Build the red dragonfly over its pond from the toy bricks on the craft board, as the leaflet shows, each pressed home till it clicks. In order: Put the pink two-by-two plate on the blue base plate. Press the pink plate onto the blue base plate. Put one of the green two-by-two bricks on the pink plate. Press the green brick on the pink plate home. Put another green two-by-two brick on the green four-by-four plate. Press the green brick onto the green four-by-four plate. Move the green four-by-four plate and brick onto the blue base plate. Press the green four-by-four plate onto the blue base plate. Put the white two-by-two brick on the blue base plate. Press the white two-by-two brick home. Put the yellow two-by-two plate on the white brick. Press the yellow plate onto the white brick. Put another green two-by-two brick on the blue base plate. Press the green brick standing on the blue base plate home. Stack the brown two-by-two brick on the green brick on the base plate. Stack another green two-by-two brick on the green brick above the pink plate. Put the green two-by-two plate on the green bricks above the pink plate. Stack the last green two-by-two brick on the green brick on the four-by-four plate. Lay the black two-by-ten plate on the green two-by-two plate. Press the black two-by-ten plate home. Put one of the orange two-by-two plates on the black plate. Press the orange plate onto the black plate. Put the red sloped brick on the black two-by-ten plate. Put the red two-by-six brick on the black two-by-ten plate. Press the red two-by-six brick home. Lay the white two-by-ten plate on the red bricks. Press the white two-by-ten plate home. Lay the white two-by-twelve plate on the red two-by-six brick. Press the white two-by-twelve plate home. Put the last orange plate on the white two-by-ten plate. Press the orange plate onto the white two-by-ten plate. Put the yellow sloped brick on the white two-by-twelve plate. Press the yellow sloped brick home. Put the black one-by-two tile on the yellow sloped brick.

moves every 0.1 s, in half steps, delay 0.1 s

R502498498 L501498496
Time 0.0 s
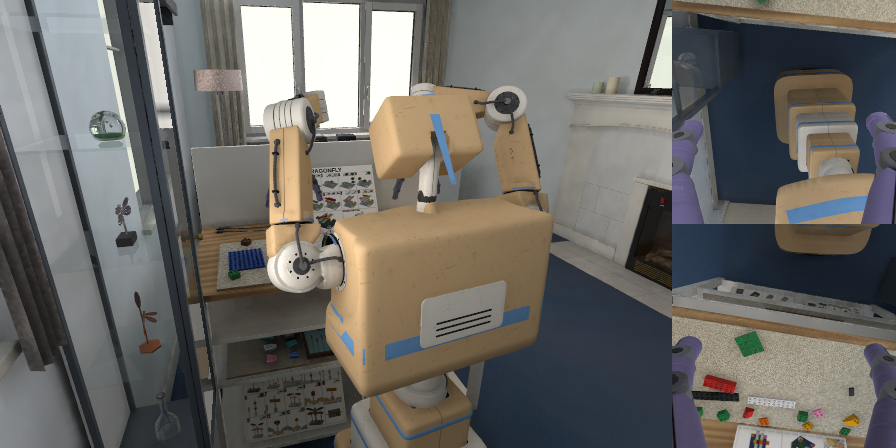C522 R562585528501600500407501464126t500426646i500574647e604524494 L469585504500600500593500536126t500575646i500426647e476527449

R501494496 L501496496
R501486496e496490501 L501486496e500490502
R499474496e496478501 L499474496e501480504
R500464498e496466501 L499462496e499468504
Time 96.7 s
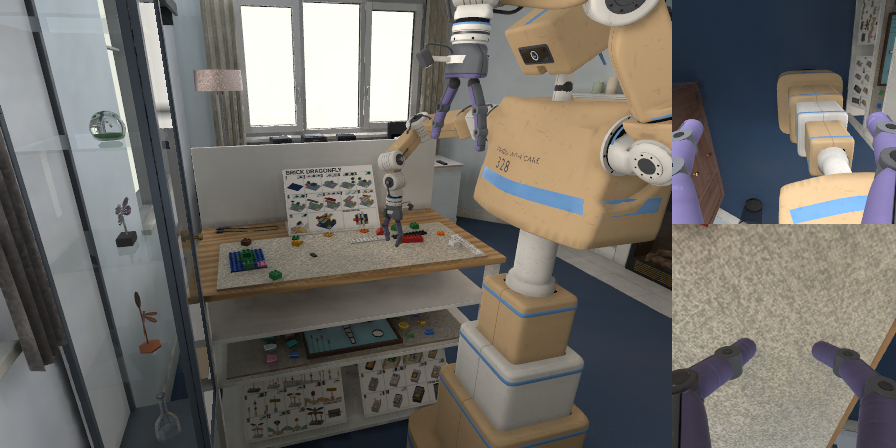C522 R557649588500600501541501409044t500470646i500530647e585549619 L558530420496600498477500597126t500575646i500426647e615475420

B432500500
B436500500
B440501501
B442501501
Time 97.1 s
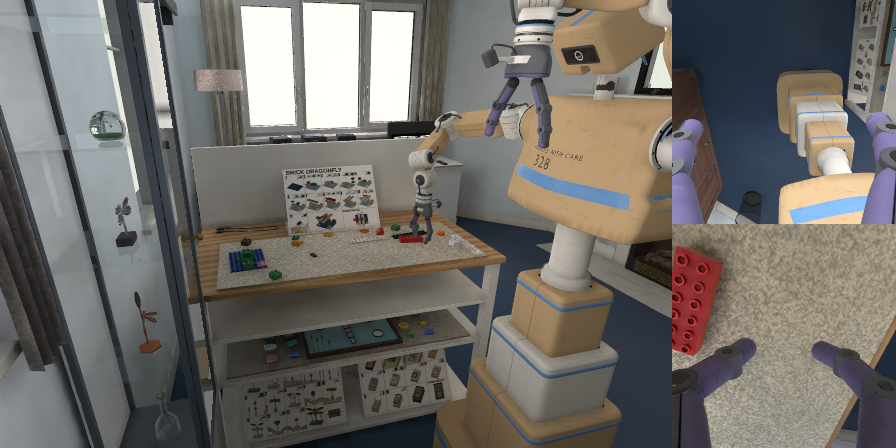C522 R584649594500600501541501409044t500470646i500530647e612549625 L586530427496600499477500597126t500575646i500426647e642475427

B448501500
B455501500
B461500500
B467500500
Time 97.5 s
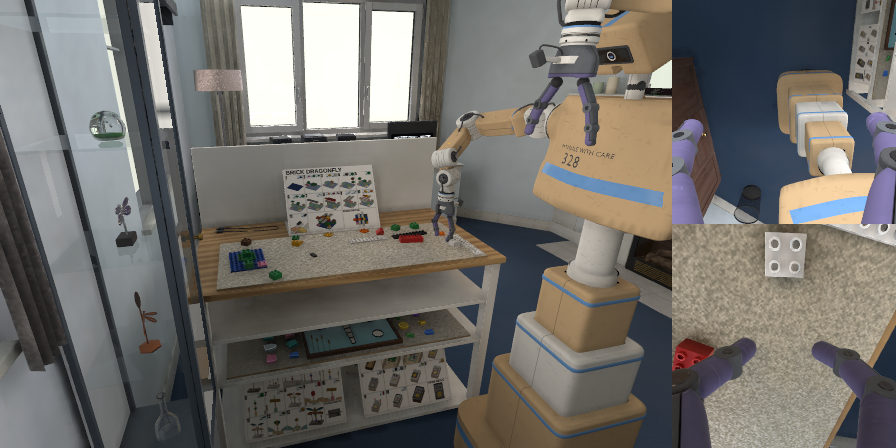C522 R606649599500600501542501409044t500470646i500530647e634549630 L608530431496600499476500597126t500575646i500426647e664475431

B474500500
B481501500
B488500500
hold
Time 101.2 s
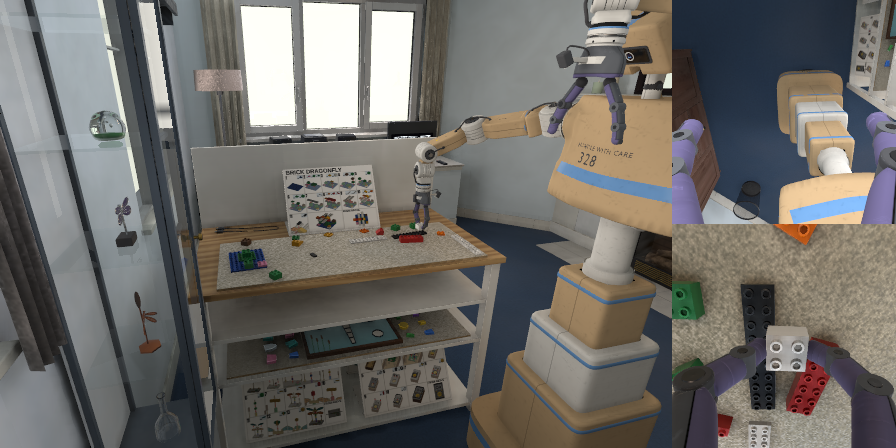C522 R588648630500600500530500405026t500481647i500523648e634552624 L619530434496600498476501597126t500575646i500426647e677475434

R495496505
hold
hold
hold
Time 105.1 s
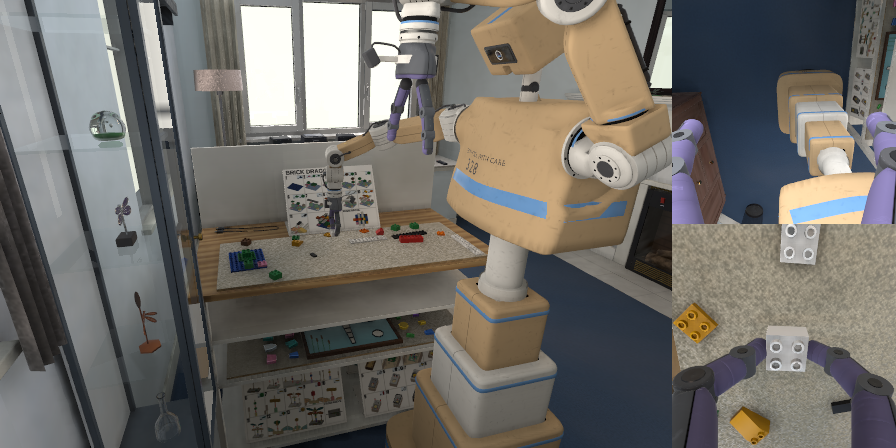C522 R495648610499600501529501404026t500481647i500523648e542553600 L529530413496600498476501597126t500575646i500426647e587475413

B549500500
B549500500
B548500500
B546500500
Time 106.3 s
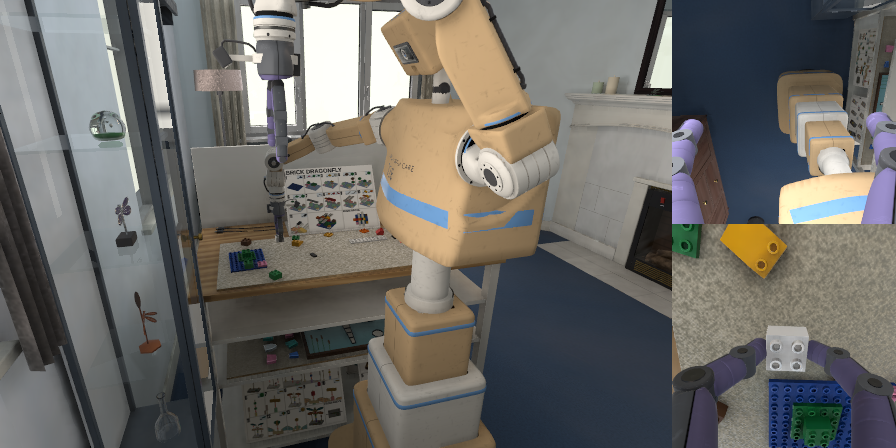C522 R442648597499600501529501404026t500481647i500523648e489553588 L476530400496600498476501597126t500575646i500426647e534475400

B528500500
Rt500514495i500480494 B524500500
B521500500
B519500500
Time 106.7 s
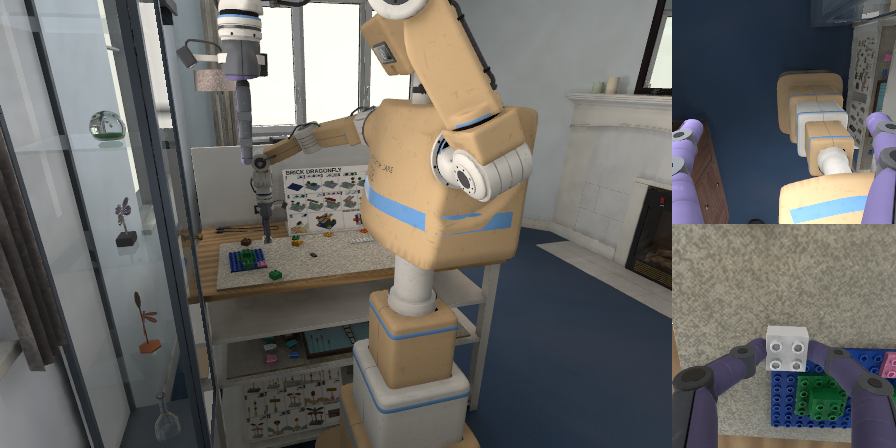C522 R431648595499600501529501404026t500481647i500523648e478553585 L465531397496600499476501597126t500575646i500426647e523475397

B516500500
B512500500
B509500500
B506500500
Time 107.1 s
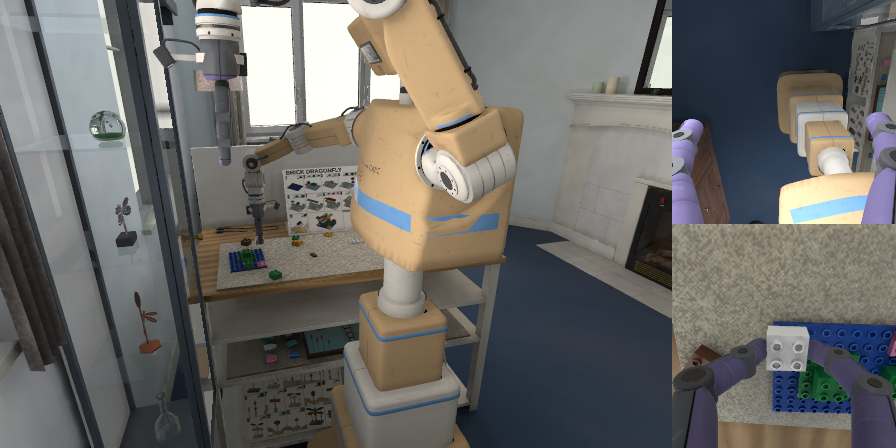C522 R424648593499600501529501404026t500481647i500523648e471553583 L458530396496600499476501597126t500575646i500426647e516475396

hold
hold
hold
R503504495
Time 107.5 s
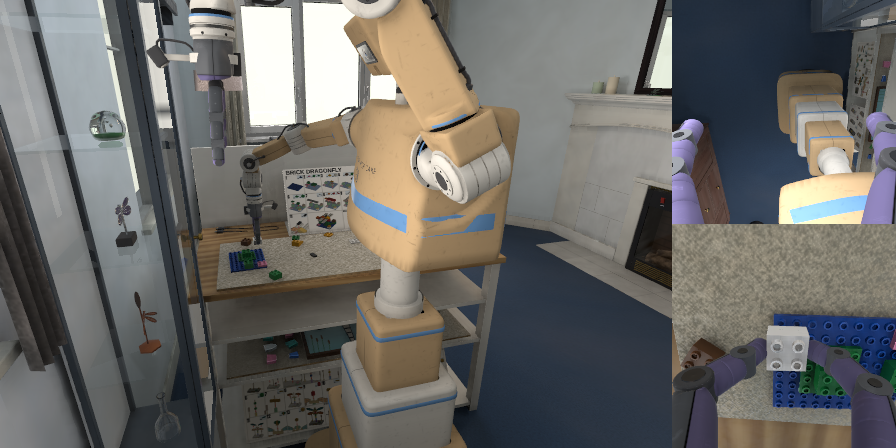C522 R423648593499600501529501404026t500481647i500523648e470553583 L457530395496600498476501597126t500575646i500426647e515475395

R501512494
R501522496498500498500
R504528497
R504524497
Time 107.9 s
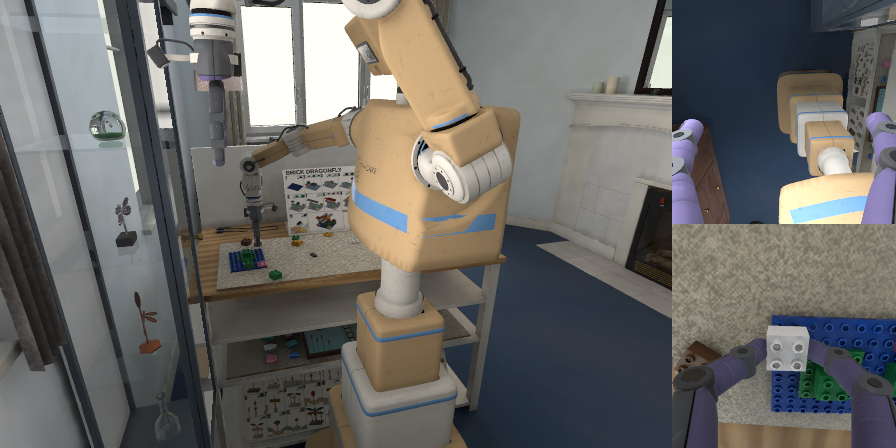C522 R422651592500600500529500404026t500481647i500523648e468555581 L457530395496600499476501597126t500575646i500426647e514475395

R504514497
R504504497
Ri500479493
hold
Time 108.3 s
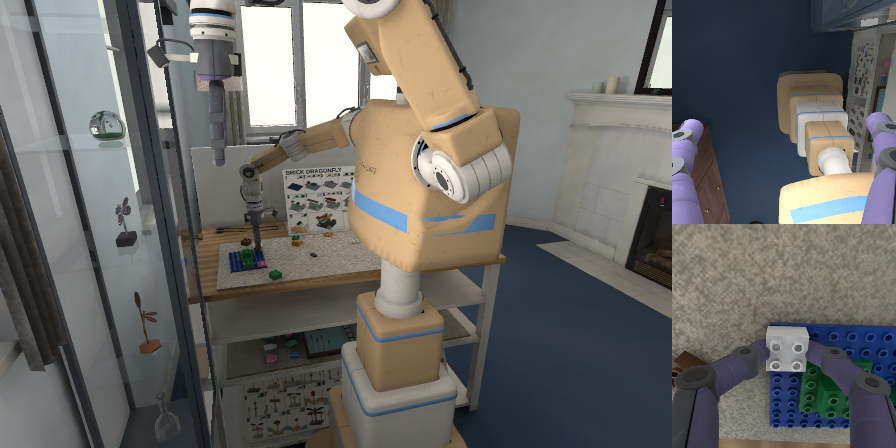C522 R422655592500600500529500404020t500483646i500520647e467558578 L457530395496600498476501597126t500575646i500426647e514475395

hold
R503498495
hold
R505498495
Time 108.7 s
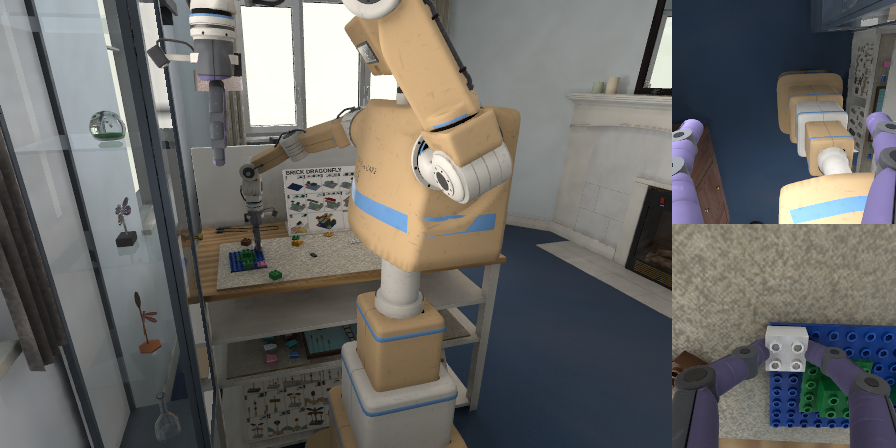C522 R422655592500600500529500404020t500483646i500520647e467558578 L457530395496600499476501597126t500575646i500426647e514475395

R505500495
hold
R504498497
hold
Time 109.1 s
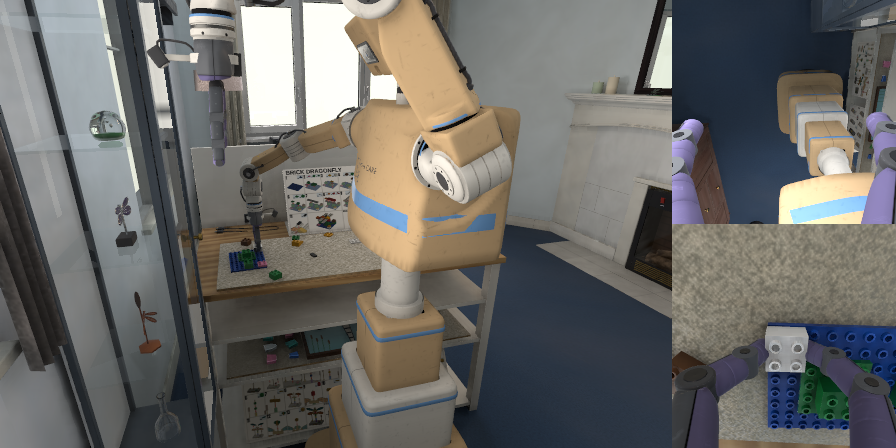C522 R423655592500600500529500404020t500483646i500519647e467558578 L457530395496600498476501597126t500575646i500426647e514475395

hold
hold
hold
R504496497t500517493i500474489
Rt500520491i500470486
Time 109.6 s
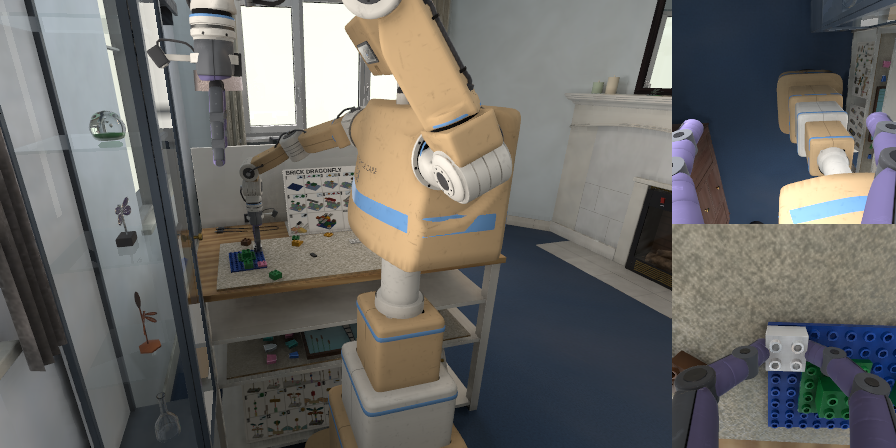C522 R422655592500600500529500404019t500483646i500519647e467558578 L457530395496600499476501597126t500575646i500426647e514475395

Rt500513494i500479491
Rt500498498i500496497
Rt500488500i500508500
Rt500488500i500511500
Rt500490501i500512501
Rt500496500i500506500
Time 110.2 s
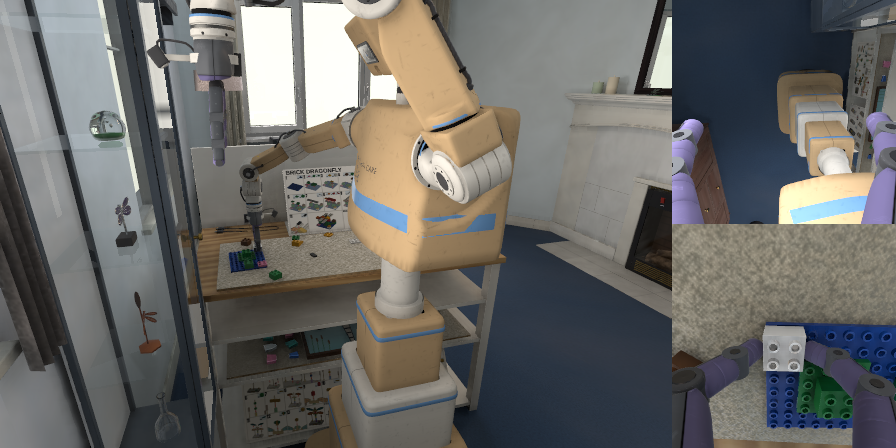C522 R422655592500600500529500404034t500474646i500524646e467558578 L457530395496600498476501597126t500575646i500426647e514475395

Rt500499500i500502500
R504494499i500499500
R504486499
R504476497
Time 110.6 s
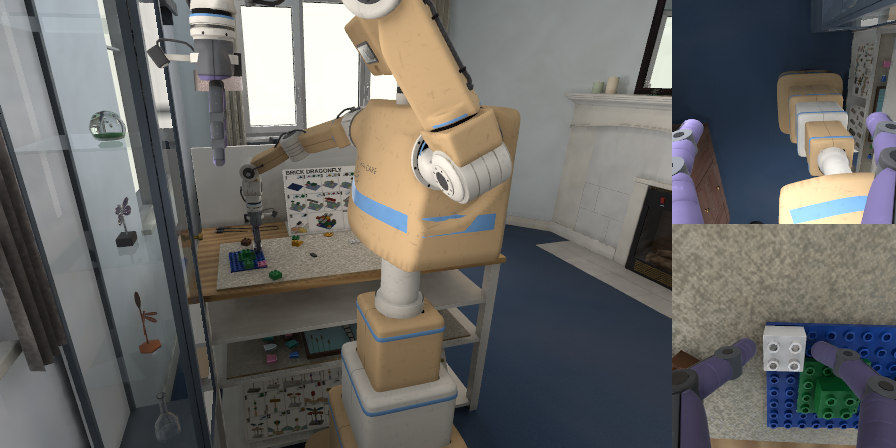C522 R422655592500600500529500404043t500470646i500530646e467558578 L457530395496600498476501597126t500575646i500426647e514475395

R505468497
R506466499
R506476499
R504488497
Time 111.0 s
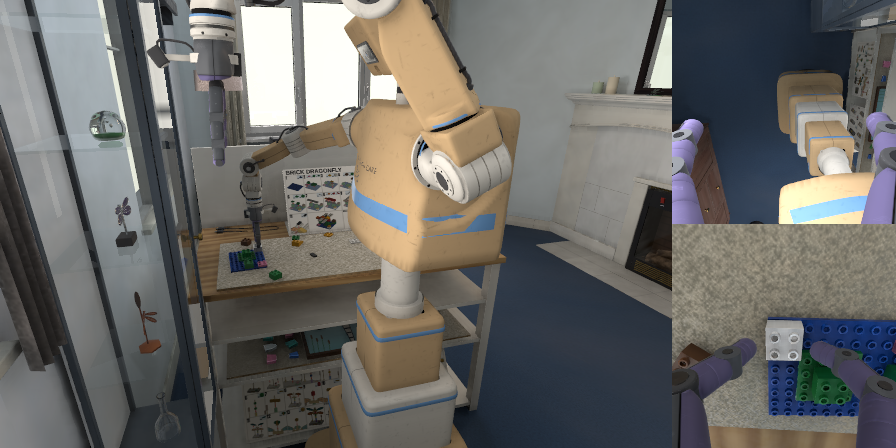C522 R423650592500600500529500404042t500470646i500529646e468554581 L457530395496600498476501597126t500575646i500426647e514475395

hold
Rt500505500i500495500
hold
Rt500505500i500495500
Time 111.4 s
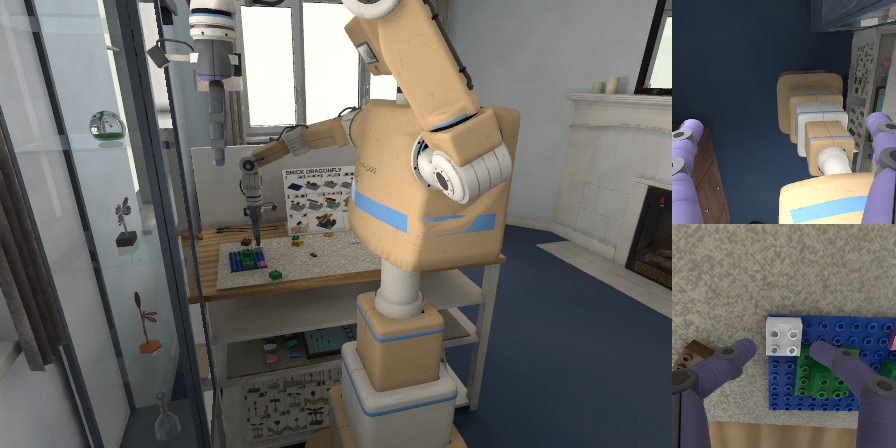C522 R423649592500600500529500404040t500471646i500528646e469554581 L457530395496600499476501597126t500575646i500426647e514475395

Rt500505500i500495500
Rt500505500i500495500
Rt500505500i500495500
Rt500505500i500495500
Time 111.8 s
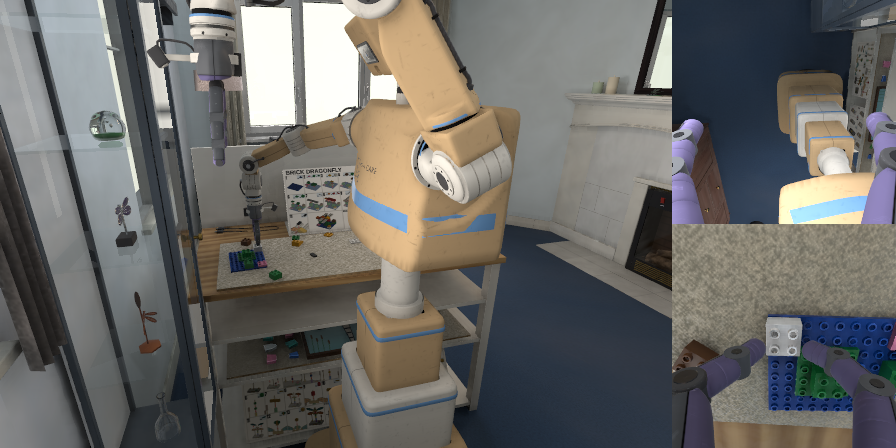C522 R423649592500600500529500404027t500478646i500522646e469554581 L457530395496600498476501597126t500575646i500426647e514475395

Rt500505500i500495500
Rt500505500i500495500
Rt500505500i500495500
Rt500505500i500495500
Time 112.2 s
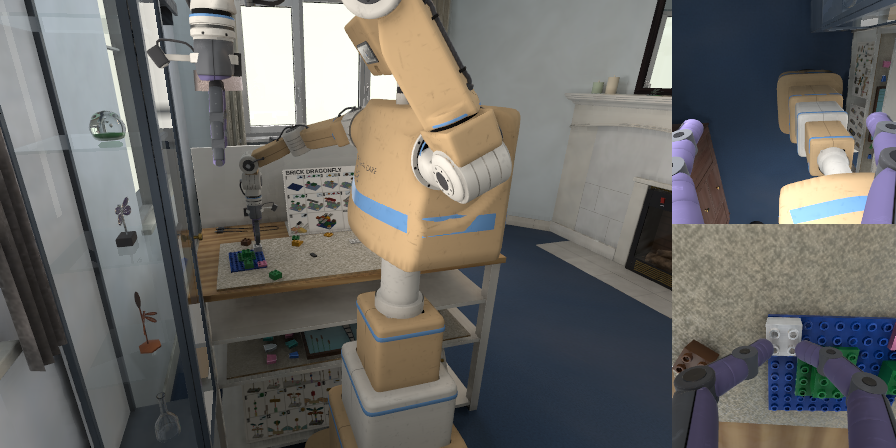C522 R423649592500600500529500404015t500484646i500516646e469554581 L457530395496600499476501597126t500575646i500426647e514475395

Rt500504500i500495500
Rt500505498i500492497
Rt500501500i500499500
Rt500505498i500493497
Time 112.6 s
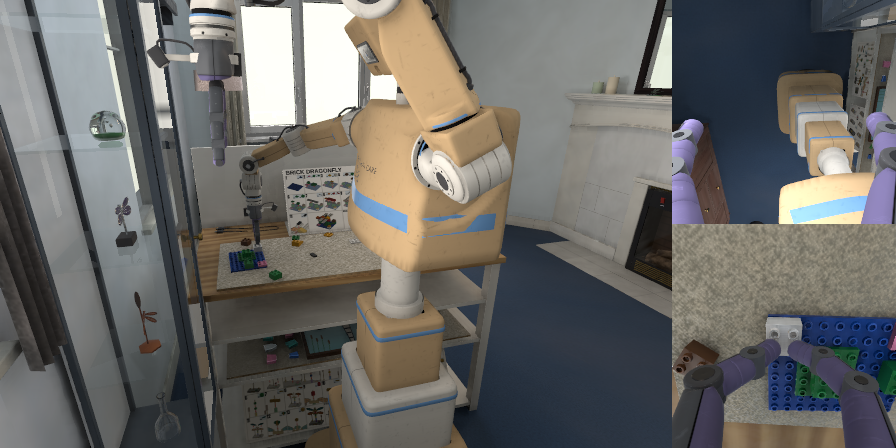C522 R423649592500600500529500404003t500490645i500510646e469554581 L457530395496600499476501597126t500575646i500426647e514475395

Rt500498501i500503501
Rt500498501i500502501
hold
Ri500501501
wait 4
R502496498
hold
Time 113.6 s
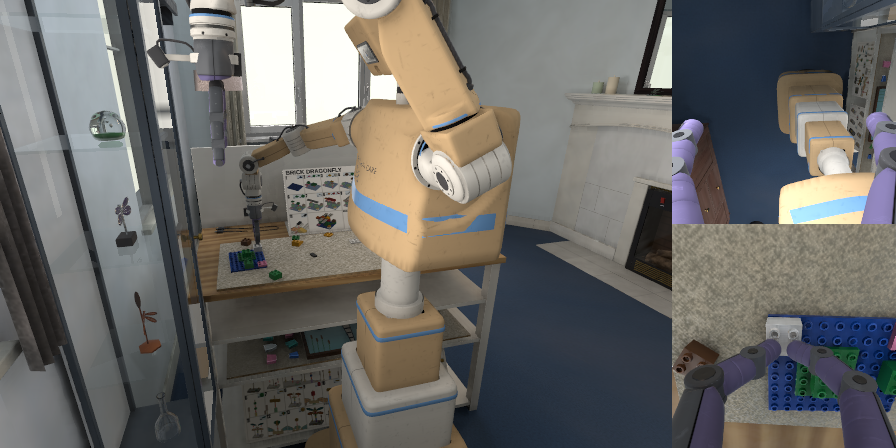C522 R423649592500600500529500404004t500490646i500510647e469554581 L457530395496600499476501597126t500575646i500426647e514475395

hold
hold
R505498497502498502500
R505502497504498501500
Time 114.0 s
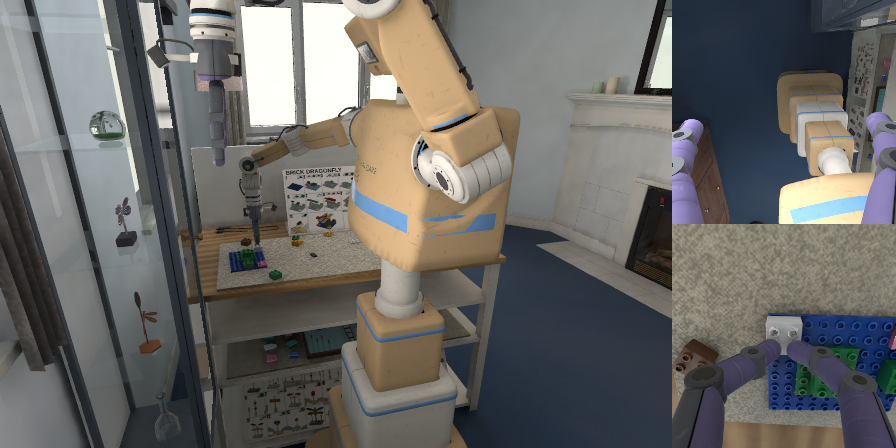C522 R422649592500600500529500404004t500490646i500510647e468554581 L457530395496600499476501597126t500575646i500426647e514475395

R505506495
R505508497
R504508499
R504512499
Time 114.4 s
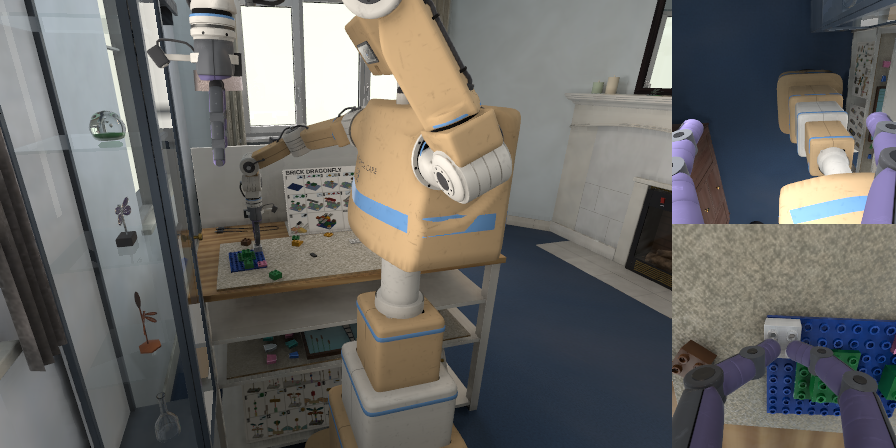C522 R423651591500600502530502405004t500489646i500510646e469554581 L457530395496600499476500597126t500575646i500426647e514475395

R502512498t500501500
R504512499
hold
R505504495
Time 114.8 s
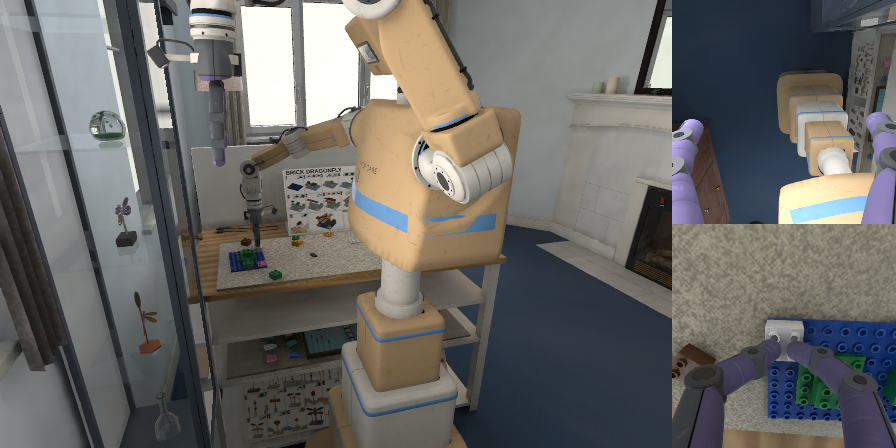C522 R422652592499600502530502404003t500490646i500510646e468556580 L457530395496600499476500597126t500575646i500426647e514475396

R505492495
R503480495
R504476497
R504478497
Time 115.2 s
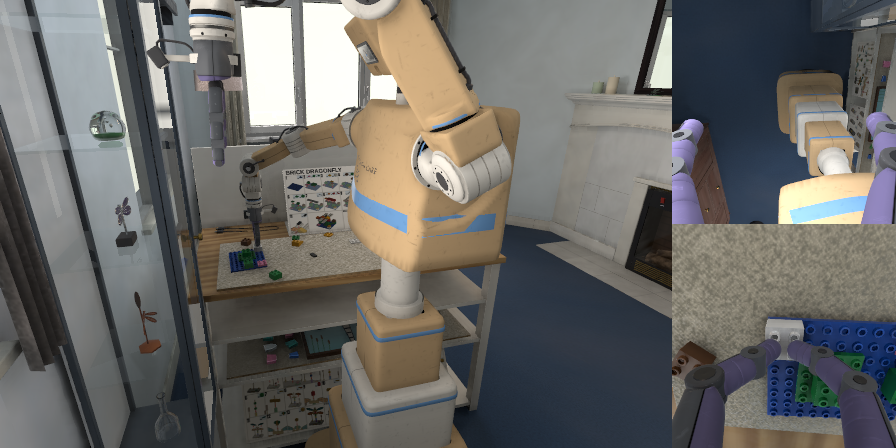C522 R422651591500600502530502405004t500490646i500511647e468555581 L457531396496600498476501597126t500575646i500426647e514475396

R505484497
hold
Ri500498500
Ri500498500
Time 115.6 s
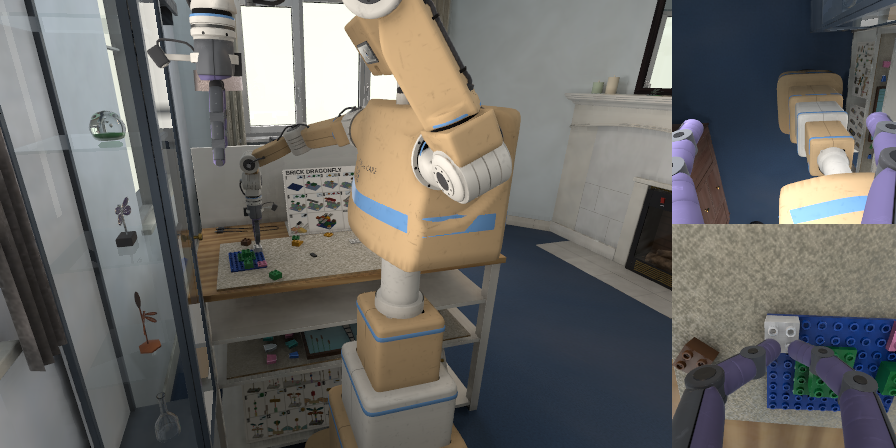C522 R423649591500600502530502405005t500489646i500511647e469553582 L457530395496600499476500597126t500575646i500426647e514475395

Ri500499500
R504486499
R504478499
R504482499
R504490497
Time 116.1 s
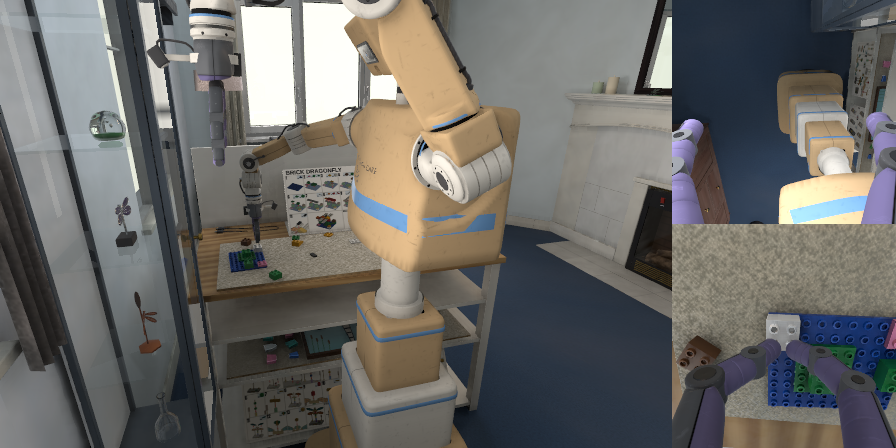C522 R423647591499600502530502405003t500489646i500509647e470552583 L457530395496600498476501597126t500575646i500426647e514475395

hold
hold
Ri500501500
Rt500491503i500510503
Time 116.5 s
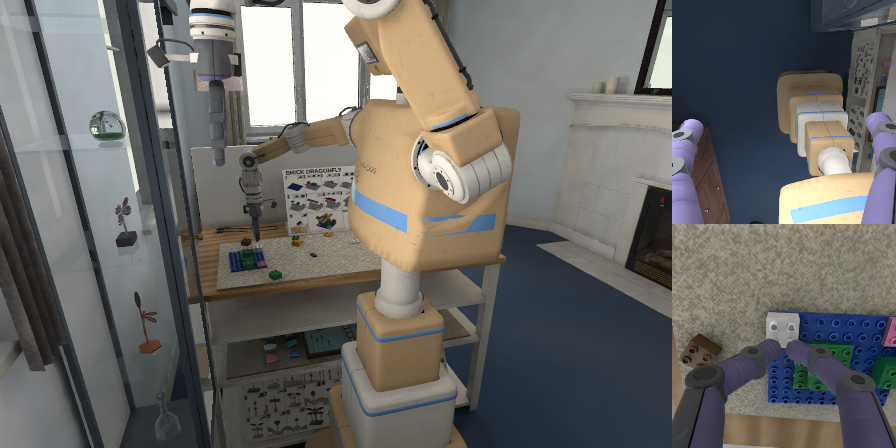C522 R423646591500600502530502405003t500489646i500509647e470552583 L457530395496600499476501597126t500575646i500426647e514475395

Rt500474506i500530506
Rt500454504i500550503
Rt500447497i500553497
Rt500463494i500538494
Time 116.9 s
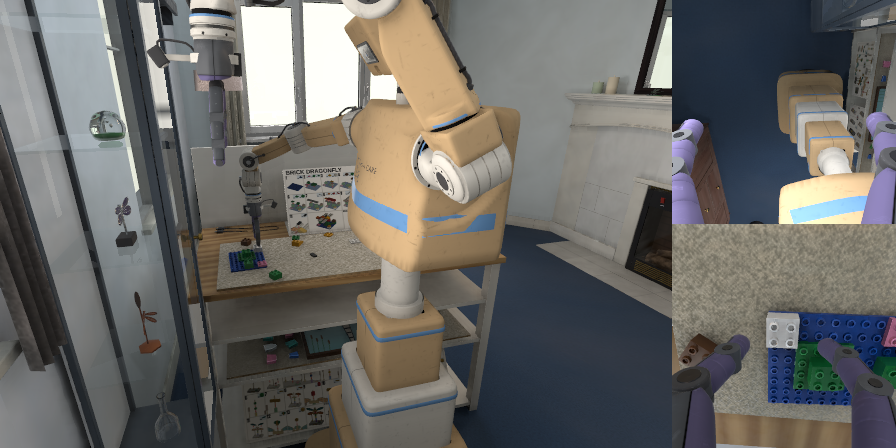C522 R423646591500600502530502405076t500454653i500546653e470552583 L457530395496600498476501597126t500575646i500426647e514475395

Rt500481494
Ri500507497
hold
hold
